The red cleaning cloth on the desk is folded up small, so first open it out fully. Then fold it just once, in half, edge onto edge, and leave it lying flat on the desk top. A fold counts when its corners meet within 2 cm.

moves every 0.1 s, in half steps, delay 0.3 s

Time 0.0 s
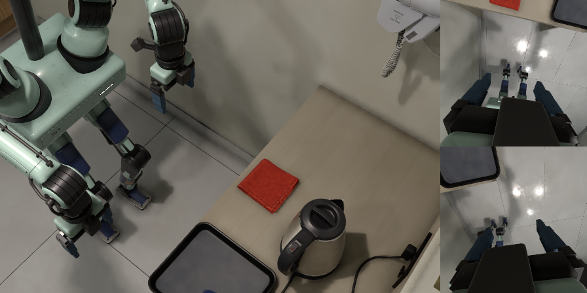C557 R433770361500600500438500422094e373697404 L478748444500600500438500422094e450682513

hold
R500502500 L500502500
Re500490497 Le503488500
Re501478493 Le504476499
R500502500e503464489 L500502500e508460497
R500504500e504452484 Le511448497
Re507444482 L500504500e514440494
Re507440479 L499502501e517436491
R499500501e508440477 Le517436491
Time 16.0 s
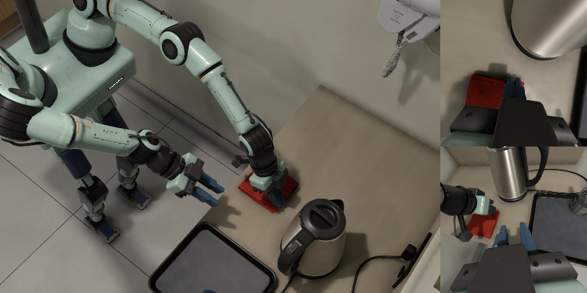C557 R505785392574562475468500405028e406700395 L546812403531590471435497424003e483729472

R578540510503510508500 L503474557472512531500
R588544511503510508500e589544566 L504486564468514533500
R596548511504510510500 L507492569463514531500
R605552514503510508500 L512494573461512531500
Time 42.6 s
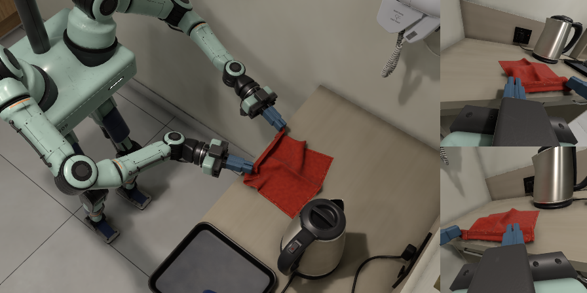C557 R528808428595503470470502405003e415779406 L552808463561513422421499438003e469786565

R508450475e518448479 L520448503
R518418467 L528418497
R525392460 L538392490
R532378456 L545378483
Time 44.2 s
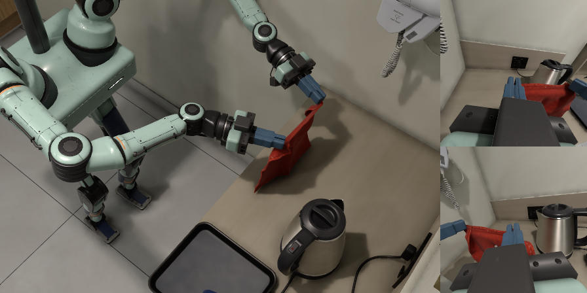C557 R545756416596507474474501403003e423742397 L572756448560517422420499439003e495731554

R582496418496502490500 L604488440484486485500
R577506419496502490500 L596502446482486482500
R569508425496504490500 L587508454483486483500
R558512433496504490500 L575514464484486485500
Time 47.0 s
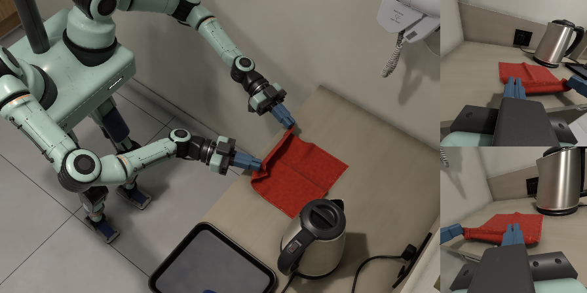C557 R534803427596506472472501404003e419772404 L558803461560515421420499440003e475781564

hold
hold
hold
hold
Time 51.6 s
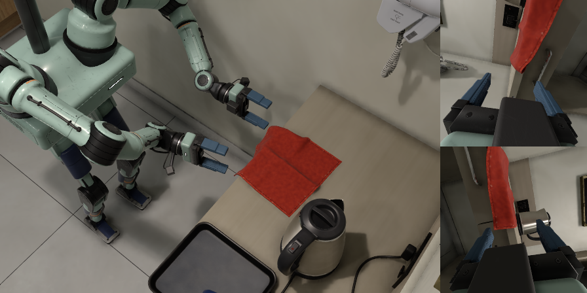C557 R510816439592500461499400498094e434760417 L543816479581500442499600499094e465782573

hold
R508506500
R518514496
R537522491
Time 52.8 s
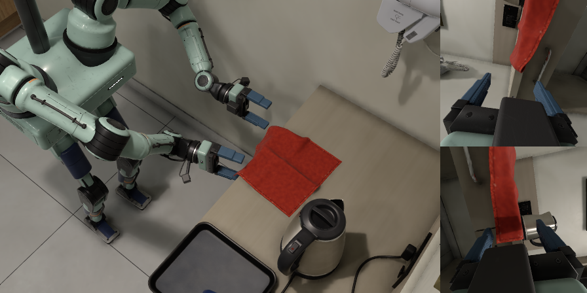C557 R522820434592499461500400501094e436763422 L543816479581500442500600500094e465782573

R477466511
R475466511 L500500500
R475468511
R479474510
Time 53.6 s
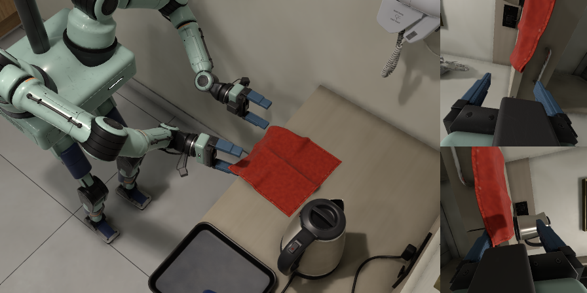C557 R520812435592500461500400500094e436757418 L543816479581500442500600500094e466782573

hold
hold
R496506501500500500460
R494514503500500500460
R487524504500500500460
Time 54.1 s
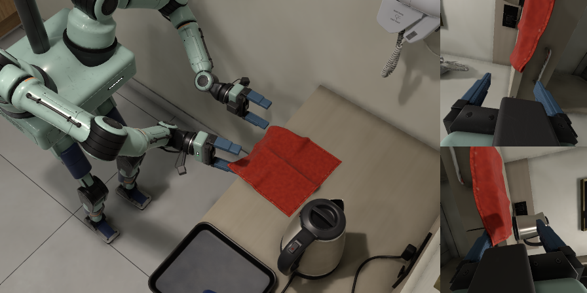C557 R520811436592500461500400500094e436756418 L543816479581500442500600500094e465782573

R486530506500500500460
R484530504500500500464
R487526504
hold
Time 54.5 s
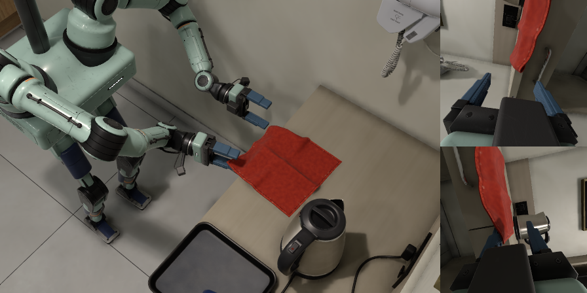C557 R519813436592500461500400500040e436757418 L543816479581500442500600500094e465782573

hold
hold
hold
R500502500500500500492
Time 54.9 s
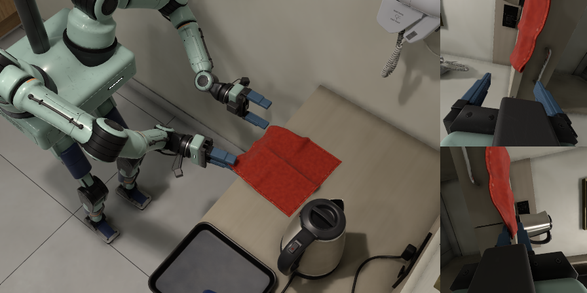C557 R517817437592500461500400500018e435760419 L543816479581500442500600500094e465782573

hold
R500502500500500500496
hold
R500500500500500500497
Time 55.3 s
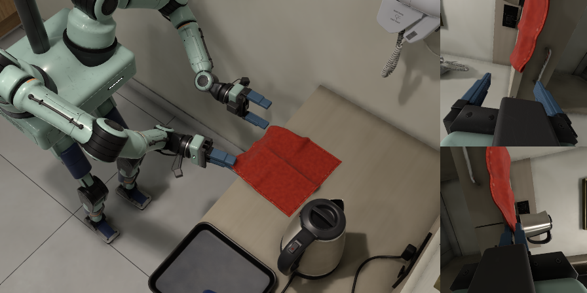C557 R517817437592500461500400500010e435760419 L543816479581500442500600500094e465782573

hold
hold
hold
L499500490500500500472
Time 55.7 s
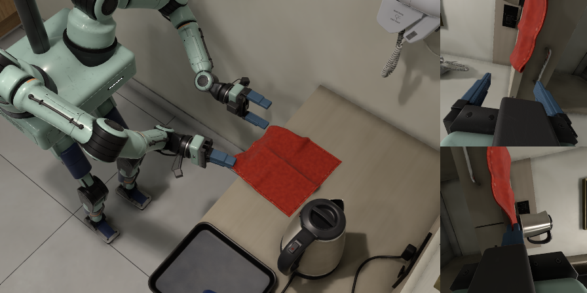C557 R517817437592500461500400500002e435760419 L543816479581500442500600500094e465782573

L497502477
L496502456e525504472
L500502441e541500459
L512500433
L527498436
L531494449
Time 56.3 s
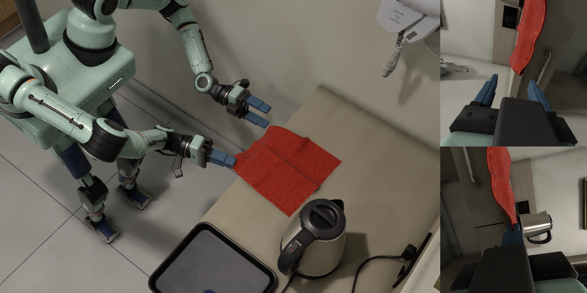C557 R517817437592500461500400500002e435760419 L543817477581500442500600500066e466783571

L527488465
L521476482
L514466494
L510462504
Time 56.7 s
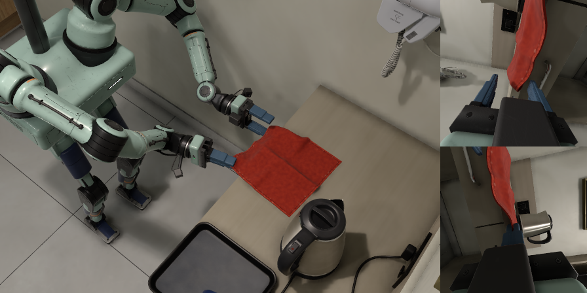C557 R517817437592500461500400500002e435760419 L545817468581500442500600500066e473783564

L509464508
L513470516e501480518
L516474518e499486516
L518480524
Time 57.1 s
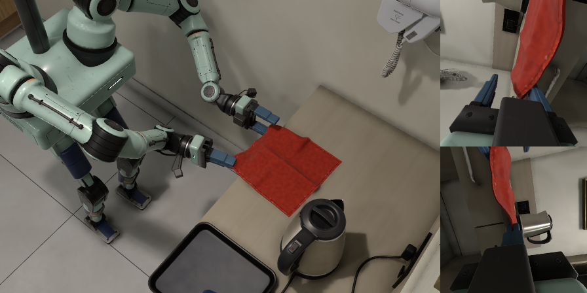C557 R517817437592500461500400500002e435760419 L548812465581500442500600500066e476781562

L520484525
L518490524
L514492520
hold
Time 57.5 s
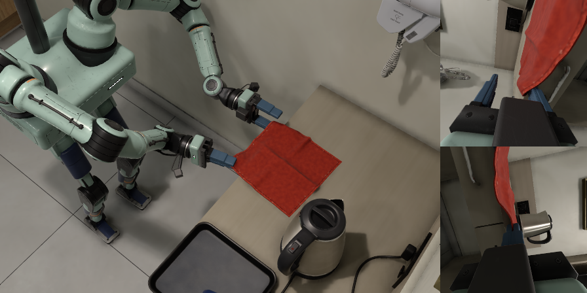C557 R517817437592500461500400500002e435760419 L550808467581500442500600500066e476778565

hold
hold
hold
hold
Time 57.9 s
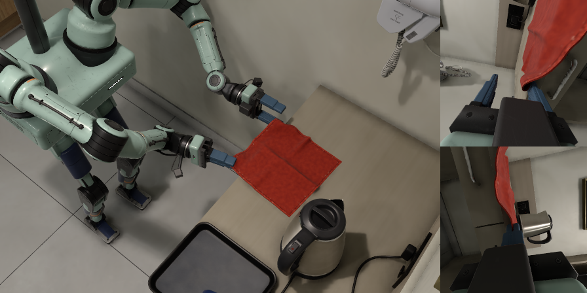C557 R517817437592500461500400500002e435760419 L552807470581500442500600500066e476776567

L503506503500500500460
L504510507500500500460
L509522511500500500472
L509530514
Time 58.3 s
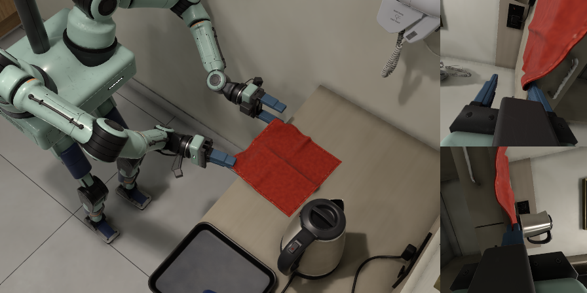C557 R517817437592500461500400500002e435760419 L553807471581500442500600500065e476776567

L507538513
L504542510
L503538506
L500530503
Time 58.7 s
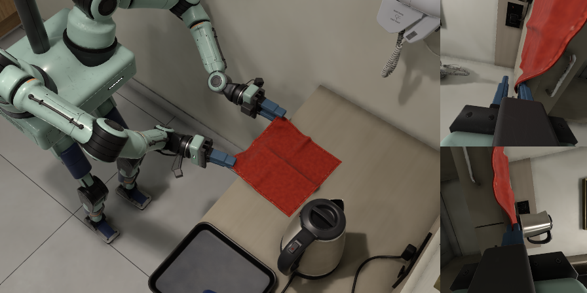C557 R517817437592500461500400500002e435760419 L554809472581500442500600500024e476777567

Le493514496
L500510500
hold
hold
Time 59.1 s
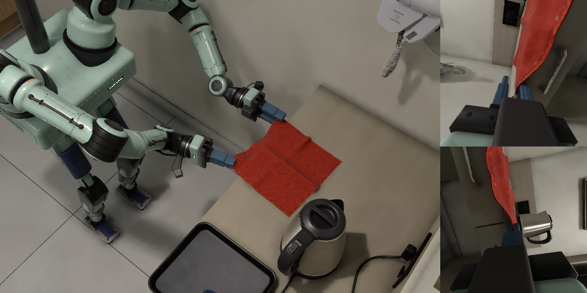C557 R517817437592500461500400500002e435760419 L554815474581500442500600500024e475779565

hold
R500500500
L500500500500500500492
hold
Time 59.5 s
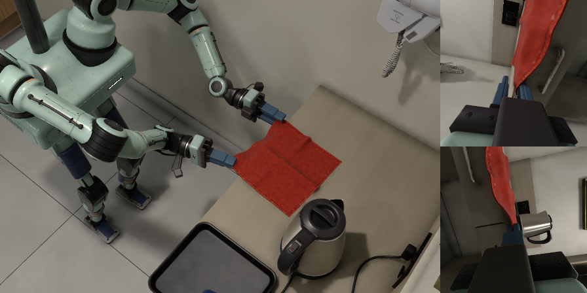C557 R517817437592500461500400500002e435760419 L554816474581500442500600500024e474781565

L499500501500500500493
hold
L500500500500500500497
hold
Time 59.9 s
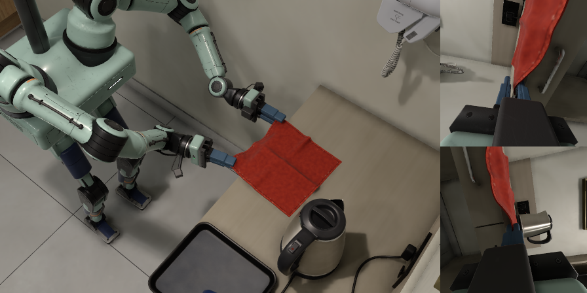C557 R517817437592500461500400500002e435760419 L554816474581500442500600500016e474781565

L500500500500500500497
hold
hold
hold
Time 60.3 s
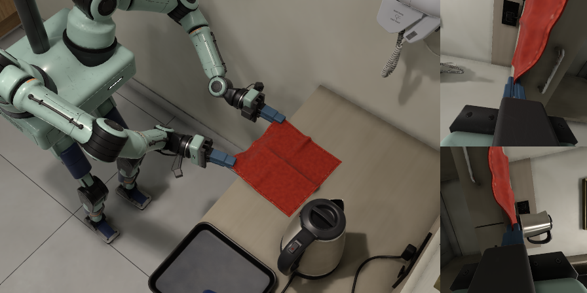C557 R517817437592500461500400500002e435760419 L554816474581500442500600500002e474781565

R501494493501500504500 L500494497503500503500
R503484486503498508500 L499486493506500508500
R506468472507494518500 L496470487513500518500
R507454459507490527500 L491456480518498527500
R507442453510488535500e477388427 L489444477523498534500e575360501
R507436453510486538500 L487440476527500538500e588318486
R506432466511486542500 L490440482528500542500e586292467
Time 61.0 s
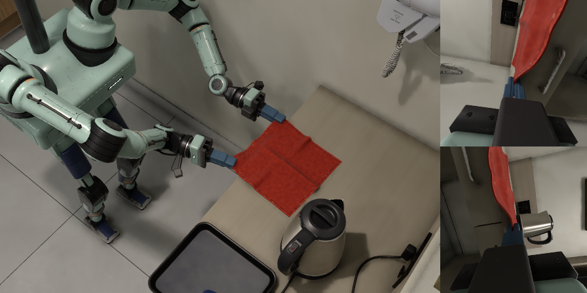C557 R517815435592503461503400499002e435757417 L554814473581504442497600502002e476778566

R504432476511484542500 L494440489530498544500e572276447
R504430487511484542500 L496438496530498544500e551270432
R501432493511484542500 L499434499531496542500e528270418
R501430496511484542500 L500432500530496541500e504274405
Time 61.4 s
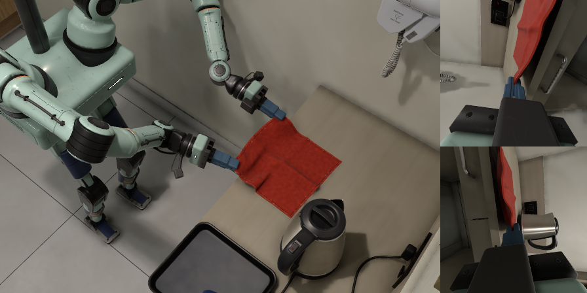C557 R518806428592522468522403495002e431739406 L553805469579525444480597514002e487755565

R500430500511486542500e470362524 L500430500530496541500e483284390
R500432500513486541500e476360547 L501432501527496541500e461300380
R499434501511486540500e482364567 L503432503526496539500e447322374
R499444501510490532500e486388568 L503440503520496531500e446360387
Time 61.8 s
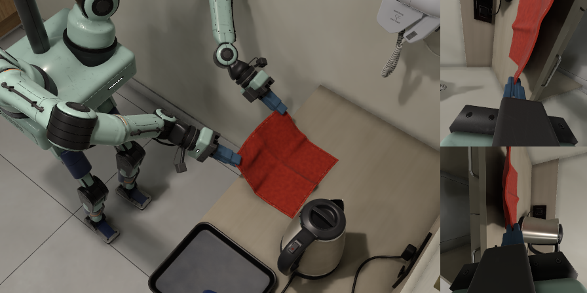C557 R519796426587544477543410492002e426719403 L552796469571550450459587529002e494721555

R501456501509492523500e492418559 L503448500514496523500
R501472501506496514500e496450541 L503464500
hold
hold
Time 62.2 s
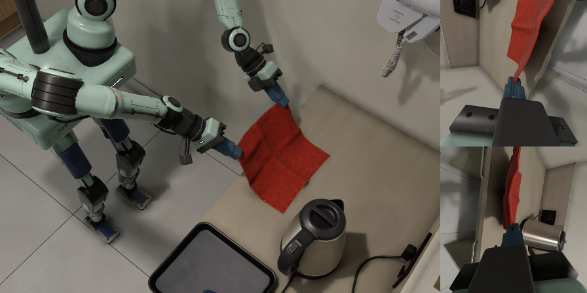C557 R518788426578560485560420491002e423699411 L552788469561568459444573539002e488694537

hold
hold
hold
hold
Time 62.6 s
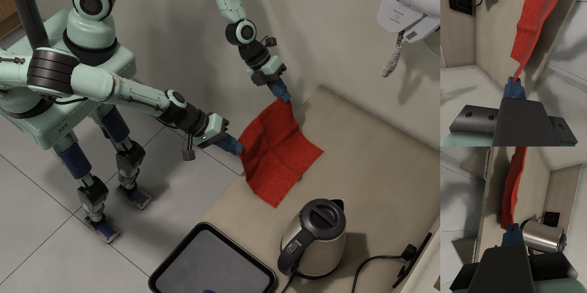C557 R519783426574567489566426490002e422693416 L552783469556574463438567541002e484686530

hold
R508508491e509502511 L508510491501500501500
R518518482501502504500e520506525 L517520480e511512463
R537540463501504507500e541516547 L534540463501500504500e521526433
R552558450501506513500e560532568 L549556450503500506500e529542408
R561576442501510513500e574552579 L558576445e536560398
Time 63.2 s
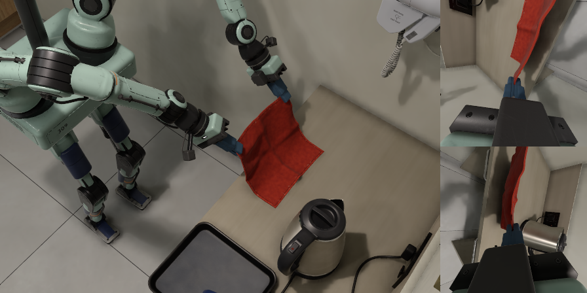C557 R519783426574567489566426490002e423693416 L552783469556574463438567541002e484686530

R563586442501512513500e577572582 L562586443e538576399
R556590449501514510500 L555592450e536586418
R549590459500516508500 L547592459501500501500e535590439
R537582472500516506500 L535586470e531584460
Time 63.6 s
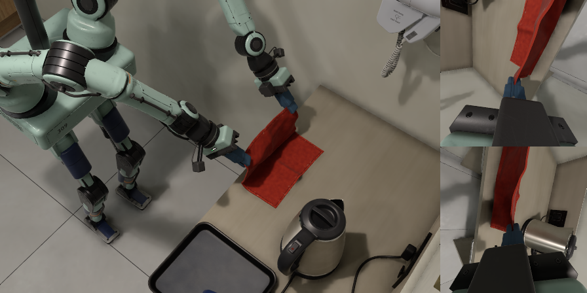C557 R525791420570571488569429488002e430697424 L559790463554576464437565542002e488692518

R527570482500516503500 L525574477
R517552489500514500500 L516556487
R508538494500512500500 L508538491
hold
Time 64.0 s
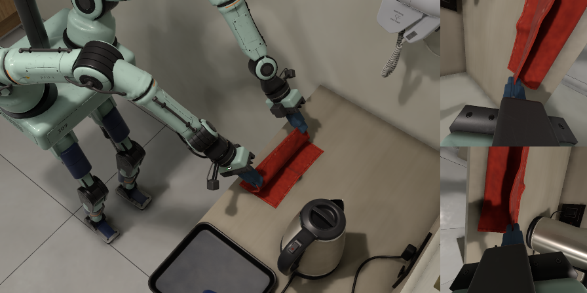C557 R533804413565574484572433482002e440711435 L566804455553577464436564542002e493705507

hold
hold
L500502500
hold
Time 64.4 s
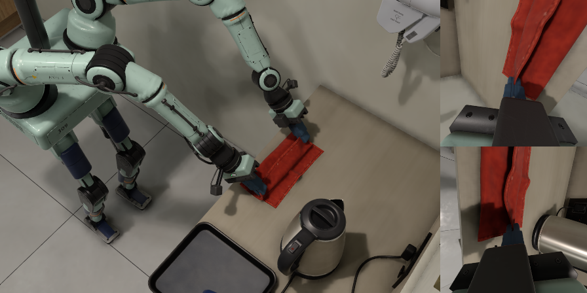C557 R535811411564574480571433477002e444718440 L568811454553577464436564542002e495712505

hold
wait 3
R496492501 L497492503
R493482504 L494482506
R486462511 L487462513
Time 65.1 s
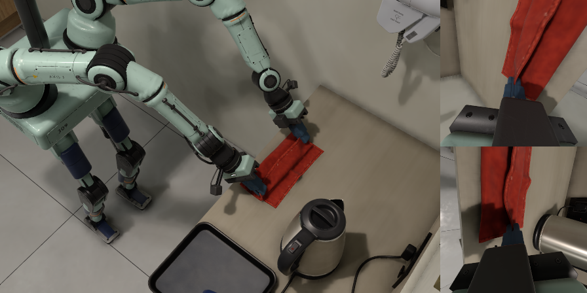C557 R535811411563574479571433477002e444718440 L569811454554577464436564542002e496712505

R480446520 L480444520
R472432528500496500500 L470430530
R465424535500490497500 L462424538
R458424543500482497500 L455424545
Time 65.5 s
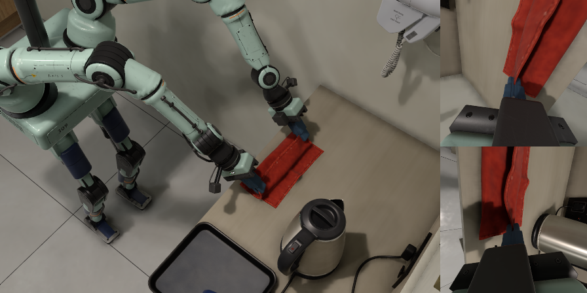C557 R534808412564574479571433477002e443716440 L568808455554577464436564542002e495710506

R456430544500478494500 L452430548
R470452535 L465454535
R489484517499488499500 L485486518
R513526496500498503500 L511528494
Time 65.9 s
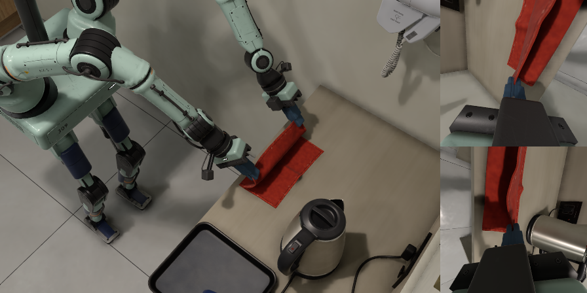C557 R529797417565573482571432480002e438704437 L562797460554576464436564542002e491699512

R530560479501504504500 L528560477
R535576473501510504500 L535578470
R532578473500512503500 L532580473
R524570479500514503500 L525570480
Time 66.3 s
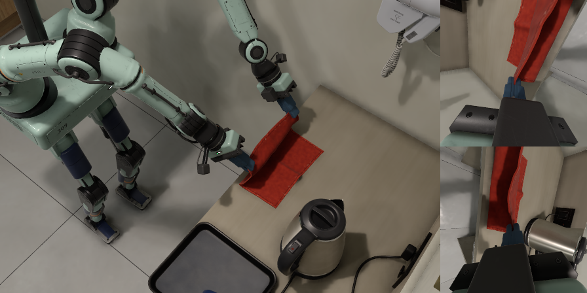C557 R527795420567573486571432485002e434698432 L560795463554577464436564542002e489693516

R517558486500514500500 L517558486
R511544491500512500500 L511544491
R506530494 L506530494
hold
